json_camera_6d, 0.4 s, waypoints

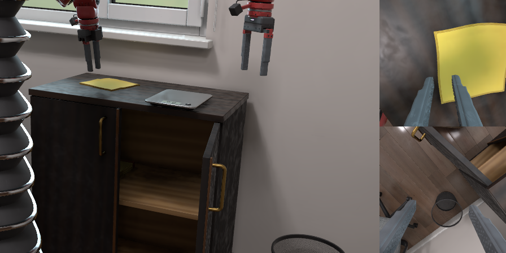R 172 -156 1348, -7 96 26, -46 -26 85, 80. L -336 -210 1760, 3 92 40, 57 -35 75, 27. Camera 1144, 7 -96 -27
{"right": {"position": [0.172, -0.156, 1.348], "rotation": [-0.885, 0.063, -0.461, -0.460, -0.264, 0.848], "gripper": 0.080}, "left": {"position": [-0.336, -0.210, 1.760], "rotation": [-0.824, -0.202, 0.530, 0.566, -0.349, 0.747], "gripper": 0.027}}

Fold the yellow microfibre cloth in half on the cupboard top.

{"right": {"position": [0.172, -0.156, 1.348], "rotation": [-0.885, 0.064, -0.460, -0.460, -0.265, 0.848], "gripper": 0.080}, "left": {"position": [-0.337, -0.153, 1.781], "rotation": [-0.819, -0.204, 0.537, 0.573, -0.348, 0.742], "gripper": 0.027}}
